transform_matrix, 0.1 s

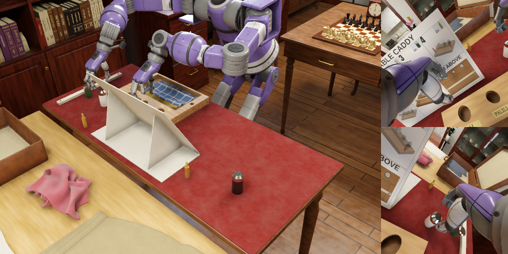R 597 -244 112, -1 0 -100, 100 0 -1, 54, tips 15 12 124, 24 81 125, 6 81 125, -10 40 66. L 558 11 138, 1 0 -100, -100 5 -1, 50, tips 15 -14 124, 24 -80 125, 6 -79 125, -10 -40 66. Base. Camera 1341 1095 935, -55 -59 -59, -70 71 -5
right matrix: 0.004 1.000 -0.005 0.597 1.000 -0.004 0.001 -0.244 0.001 -0.005 -1.000 0.112; gripper: 0.054; thumb: 0.015 0.012 0.124; index: 0.024 0.081 0.125; middle: 0.006 0.081 0.125; ring: -0.010 0.040 0.066
left matrix: -0.048 -0.999 0.007 0.558 -0.999 0.048 -0.001 0.011 0.000 -0.007 -1.000 0.138; gripper: 0.050; thumb: 0.015 -0.014 0.124; index: 0.024 -0.080 0.125; middle: 0.006 -0.079 0.125; ring: -0.010 -0.040 0.066
base: 0.000 0.000 0.000

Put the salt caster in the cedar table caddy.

right matrix: 0.005 1.000 -0.002 0.597 1.000 -0.005 0.001 -0.244 0.001 -0.002 -1.000 0.113
left matrix: -0.075 -0.997 -0.001 0.557 -0.997 0.075 -0.003 0.064 0.003 0.001 -1.000 0.141
